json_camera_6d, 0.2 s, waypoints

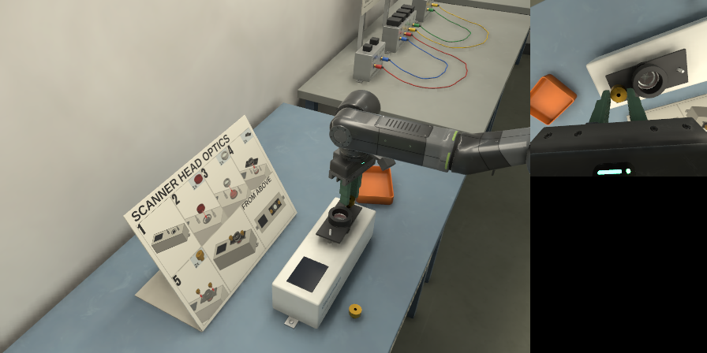R 197 45 1105, 3 79 62, -71 45 -54, 25. Base. Camera 1666, -3 -79 -62
{"arm": {"position": [0.197, 0.045, 1.105], "rotation": [0.705, 0.421, -0.571, -0.709, 0.452, -0.541], "gripper": 0.025}, "base": [0.000, 0.000, 0.000]}

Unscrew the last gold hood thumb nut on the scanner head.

{"arm": {"position": [0.196, 0.045, 1.106], "rotation": [0.713, 0.414, -0.565, -0.700, 0.458, -0.548], "gripper": 0.040}, "base": [0.000, 0.000, 0.000]}
